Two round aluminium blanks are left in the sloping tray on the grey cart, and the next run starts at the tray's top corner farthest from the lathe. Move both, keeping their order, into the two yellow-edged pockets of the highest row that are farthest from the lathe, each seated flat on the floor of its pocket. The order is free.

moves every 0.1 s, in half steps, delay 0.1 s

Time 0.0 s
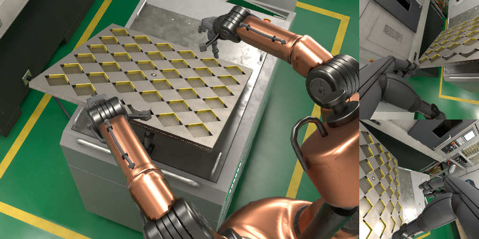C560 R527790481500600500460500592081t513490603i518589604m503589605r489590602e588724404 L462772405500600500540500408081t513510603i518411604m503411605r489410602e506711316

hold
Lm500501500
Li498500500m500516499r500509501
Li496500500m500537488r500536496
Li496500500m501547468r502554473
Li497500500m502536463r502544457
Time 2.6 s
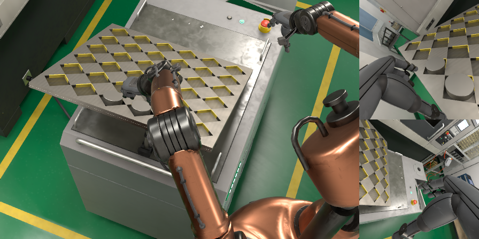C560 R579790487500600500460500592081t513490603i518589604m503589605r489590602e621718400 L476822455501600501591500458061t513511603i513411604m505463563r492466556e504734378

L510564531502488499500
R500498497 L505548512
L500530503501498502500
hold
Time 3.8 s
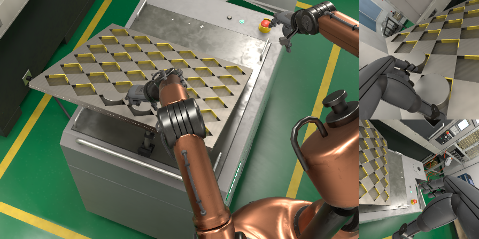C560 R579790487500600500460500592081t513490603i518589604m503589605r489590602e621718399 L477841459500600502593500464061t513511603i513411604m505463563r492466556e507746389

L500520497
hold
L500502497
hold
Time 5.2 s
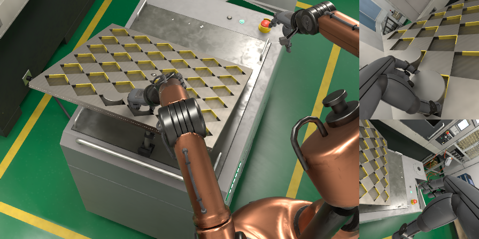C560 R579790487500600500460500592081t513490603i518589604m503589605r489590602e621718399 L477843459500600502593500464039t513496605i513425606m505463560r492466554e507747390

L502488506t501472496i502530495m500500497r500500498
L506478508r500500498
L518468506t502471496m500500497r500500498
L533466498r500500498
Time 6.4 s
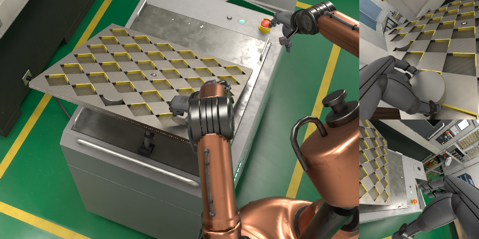C560 R579790487500600500460500592081t513490603i518589604m503589605r489590602e621718399 L512837448500600502593501464039t513496605i512426605m505462553r492465547e523735386

L560508472r500499499
L534510479
L514506488499500498500
hold
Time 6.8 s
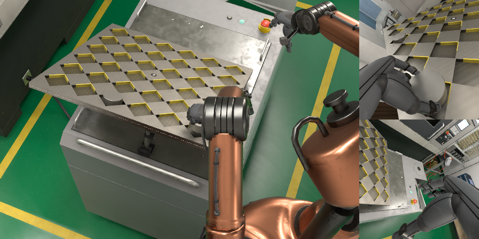C560 R579790487500600500460500592081t513490603i518589604m503589605r489590602e621718399 L523839443500600502593500464039t513496605i512426605m505462553r492464547e530734385

hold
L502498499
hold
L499502496
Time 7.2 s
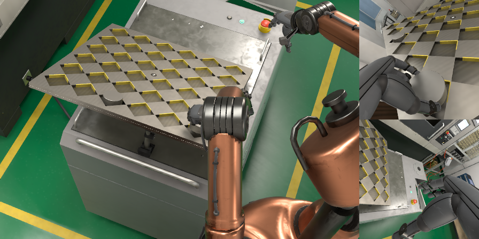C560 R579790487500600500460500592081t513490603i518589604m503589605r489590602e621718399 L523839443501600501593500464039t513496605i512426605m505462553r492464546e530734385

L495506491
L495510491
L498510491
L498510491
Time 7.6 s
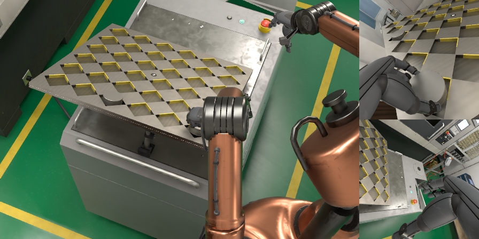C560 R579790487500600500460500592081t513490603i518589604m503589605r489590602e621718399 L523841441501600501593500464039t513496605i512426605m505462553r492464546e530734385

L496510493
hold
L500500497
hold
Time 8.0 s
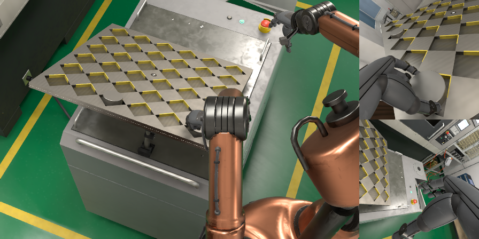C560 R579790487500600500460500592081t513490603i518589604m503589605r489590602e621718399 L522843440501600501593500464039t513496605i512426605m505462553r492464546e531735386

hold
L500500500t500478498i502522498
Lt500492500i501508500
Lt500501500i500499500
L501496502t500503500i499497500
L501484502t500505500i499495500
L500470500t500512498i500487498m500501504r500501504
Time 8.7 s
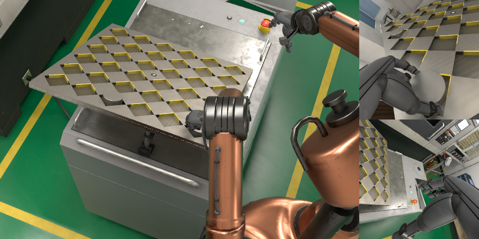C560 R579790487500600500460500592081t513490603i518589604m503589605r489590602e621718399 L522842441501600501593500464044t512499605i512423605m505462553r492464546e531734386

L490460503i501488498m500502506r500502506
L474456509m500501507r500502507
L446468522t500503500m500500505
L419484534m500500504r500500503
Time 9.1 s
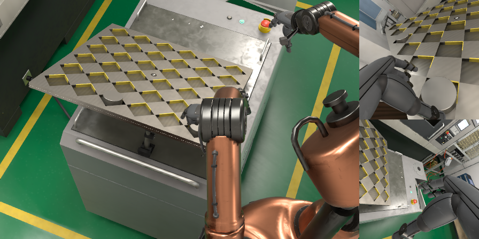C560 R579790487500600500460500592081t513490603i518589604m503589605r489590602e621718399 L518834442501600502593500464060t512510603i513411604m505464559r492466553e526731382

L406494538
L403498537
L403500537r500500501
L405502536
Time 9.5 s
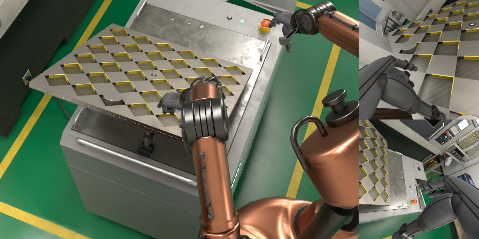C560 R579790487500600500460500592081t513490603i518589604m503589605r489590602e621718399 L498833451501600501593500464061t512510603i513411604m505464562r492466555e516735384

L405502536
L403502537
L406502538
L408504536
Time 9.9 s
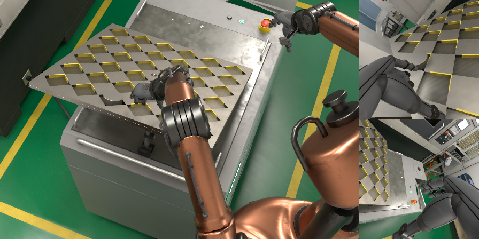C560 R579790487500600500460500592081t513490603i518589604m503589605r489590602e621718399 L476833459501600501593499464060t512510603i513411603m505464562r492466555e506744387

L412502532
L418502527
L436502520
L458500515
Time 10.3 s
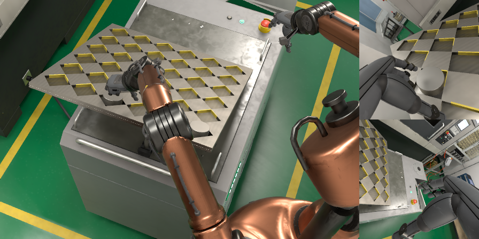C560 R579790487500600500460500592081t513490603i518589604m503589605r489590602e621718399 L459834466501600501593499464060t512510603i513411603m505464562r492466555e499752389

L481498508
hold
hold
L502500499
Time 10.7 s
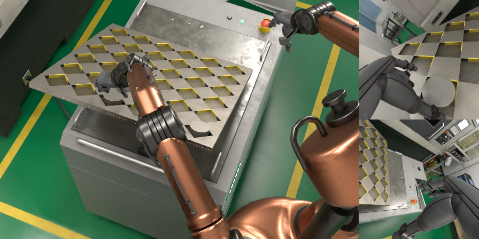C560 R579790487500600500460500592081t513490603i518589604m503589605r489590602e621718399 L454834468501600501593500464060t512510603i513411603m505464562r492466555e496756389

hold
hold
hold
L502510499
L502524499
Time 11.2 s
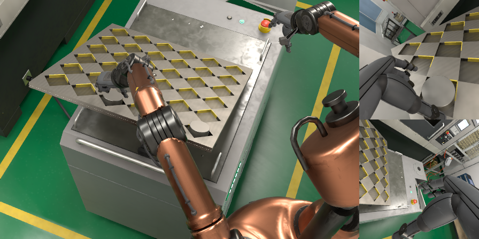C560 R579790487500600500460500592081t513490603i518589604m503589605r489590602e621718399 L454835468501600501593500464060t512510603i513411603m505464562r492466555e496756390

L502532499
L499532498
L499528498
L499520498
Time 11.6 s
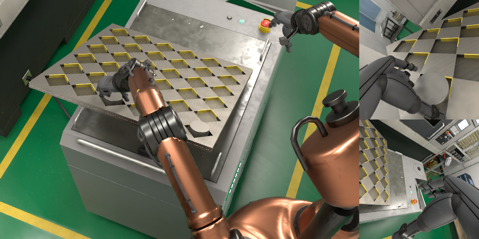C560 R579790487500600500460500592081t513490603i518589604m503589605r489590602e621718399 L454842468501600501593500464060t512510603i513411603m505464562r492466555e496760391

L502508499e494506500
L502502499
hold
hold
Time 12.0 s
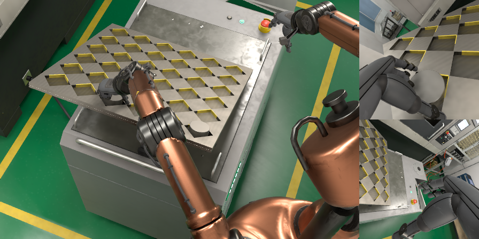C560 R579790487500600500460500592081t513490603i518589604m503589605r489590602e621718399 L454844468501600501593500464060t512510603i513411603m505464562r492466555e496761391

hold
Lt500485501i500517502
Lt500484501i500518502
Lt500486501i500515501
Lt500490500i500499500
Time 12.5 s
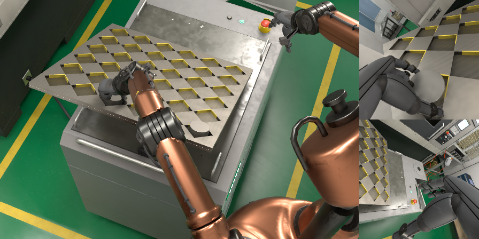C560 R579790487500600500460500592081t513490603i518589604m503589605r489590602e621718399 L454844468501600501593500464041t513498605i513424605m505464562r492466555e496761391

Li500509501m500500499r500500499
Lt501481499i501521499m500500498r500500497
Lt502473497i503532496m500500497
Lt502473497m500500497
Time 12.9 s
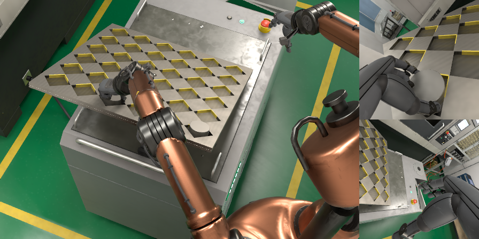C560 R579790487500600500460500592081t513490603i518589604m503589605r489590602e621718399 L454844468501600501593500464039t512496605i512424606m505464561r492466554e496761391

L501494502t502471496i502531495m500500497r500500498
L504482505m500500497r500500498
L511472507r500500498
L524464503i503530495m500500497r500500498
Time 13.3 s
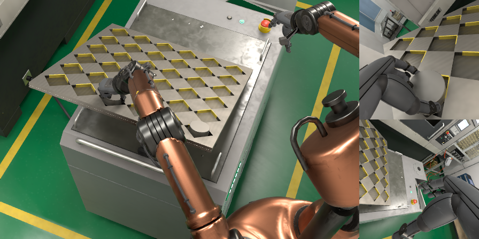C560 R579790487500600500460500592081t513490603i518589604m503589605r489590602e621718399 L454842468501600501593500464038t513496605i512426606m505464557r492466551e496760391

L545468494
L568478479m500500498r500500498
L586488469
L594494465m500499499r500499498
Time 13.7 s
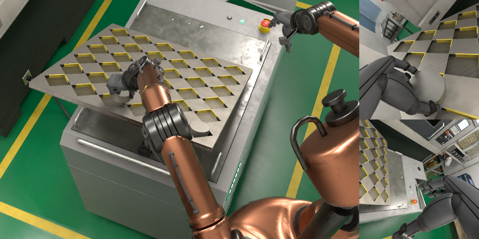C560 R579790487500600500460500592081t513490603i518589604m503589605r489590602e621718399 L466836466501600502593500464038t513496605i513426606m505464554r492466549e503749389

L592498464
L591500465
L590500463e539468490
L584500463m500499499r500499499
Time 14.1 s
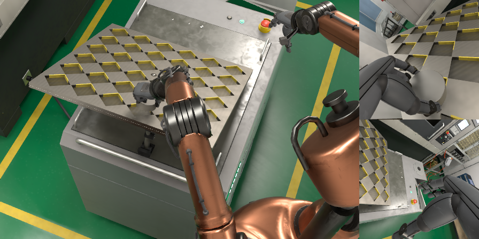C560 R579790487500600500460500592081t513490603i518589604m503589605r489590602e621718399 L484836459501600502593500464039t513496605i513426606m505463554r492465548e511742388

L568506466
L546510474
L525510484
L509506492
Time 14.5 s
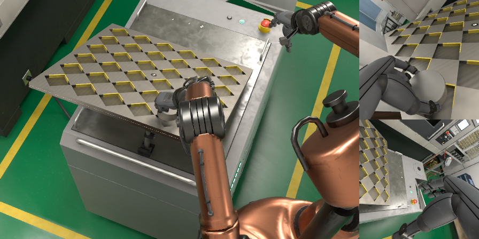C560 R579790487500600500460500592081t513490603i518589604m503589605r489590602e621718399 L499838452500600502593500464039t513496605i513426606m505462553r492464547e518737386

hold
hold
L502498499
L502500499
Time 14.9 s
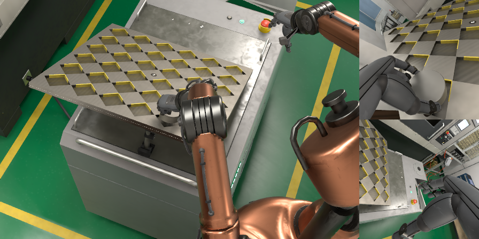C560 R579790487500600500460500592081t513490603i518589604m503589605r489590602e621718399 L500839451501600501593500464039t513496605i513426606m505462553r492464547e519737387

L499506496
L496510493
L496512493
L499512493
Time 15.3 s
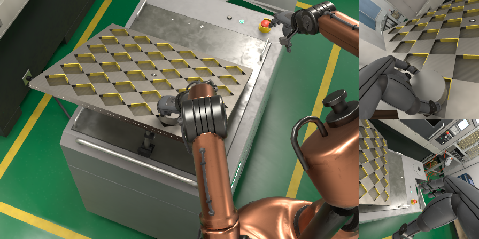C560 R579790487500600500460500592081t513490603i518589604m503589605r489590602e621718399 L500841450501600501593500464039t513496605i513426606m505462553r492464547e519738387

L499510493
L499508493
hold
hold
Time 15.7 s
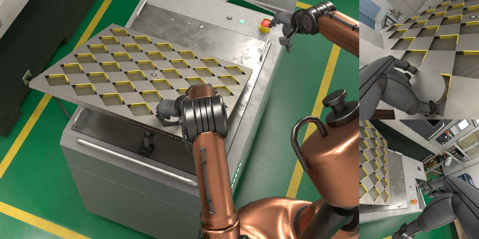C560 R579790487500600500460500592081t513490603i518589604m503589605r489590602e621718399 L499843449501600501593500464039t513496605i513426606m505462553r492464547e520739388

L500500500t501476498i502524497
Lt500491500i500509500
L501500502t500501500i500499500
L501498502t500503500i500497500
L501486502t500505500i500495500
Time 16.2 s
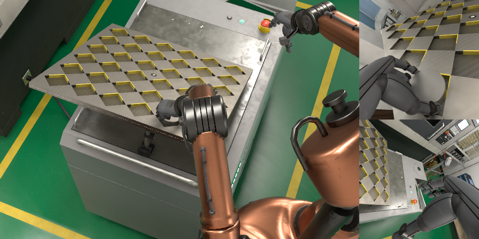C560 R579790487500600500460500592081t513490603i518589604m503589605r489590602e621718399 L499843449501600501593500464042t513498605i513424606m505462553r492464547e520739388

L501470502t500514498i500487498m500501504r500501503
L503450500t500512498i500488498m500500505r500502505
L502434496m500500505r500502507
L507424484t500502500i500498500m500500505
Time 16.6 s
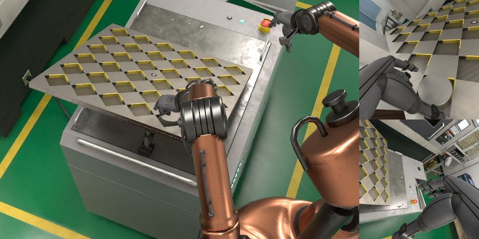C560 R579790487500600500460500592081t513490603i518589604m503589605r489590602e621718399 L500833450501600502593500464061t513511603i513411604m505462557r492466551e519733383

L511420467m500501504r500500504
L516426447m500501504
L520436434
L519448429
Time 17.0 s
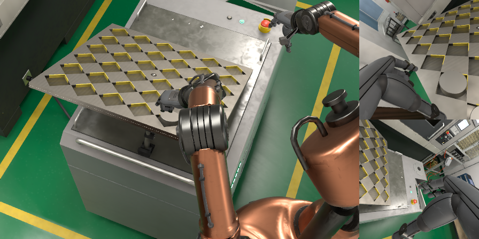C560 R579790487500600500460500592081t513490603i518589604m503589605r489590602e621718399 L503817439501600502593500464061t513511603i513411604m505463562r492466555e518722369

L517454430
L513466444
L509478464
L506490482
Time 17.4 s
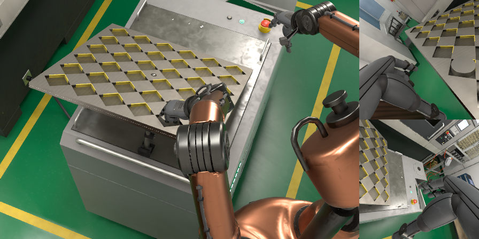C560 R579790487500600500460500592081t513490603i518589604m503589605r489590602e621718399 L506810428501600502593500464061t513511603i513411604m505463562r492466555e517716359

hold
hold
hold
hold
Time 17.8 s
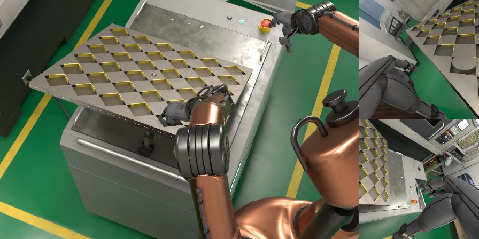C560 R579790487500600500460500592081t513490603i518589604m503589605r489590602e621718399 L506809426501600501593500464061t513510603i513411604m505463562r492466555e517715357

hold
hold
hold
hold
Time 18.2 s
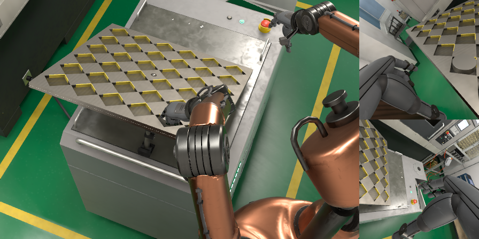C560 R579790487500600500460500592081t513490603i518589604m503589605r489590602e621718399 L506809426501600501593500464061t513511603i513411604m505463562r492466555e517715357

hold
hold
hold
hold
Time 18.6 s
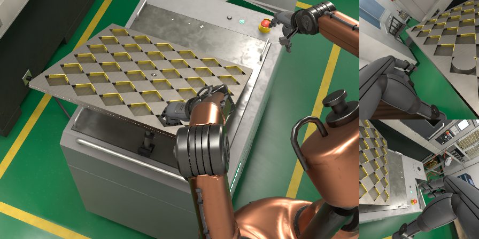C560 R579790487500600500460500592081t513490603i518589604m503589605r489590602e621718399 L506809426501600501593500464061t513511603i513411604m505463562r492466555e517715357

done
